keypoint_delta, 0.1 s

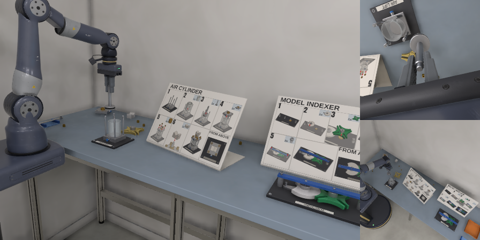R -317 296 1386, -1 100 0, -85 -1 52, 15. Base. Camera 523, 1 30 96, 100 -5 0

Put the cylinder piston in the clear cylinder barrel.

R524486449494500503507501495 B500500500
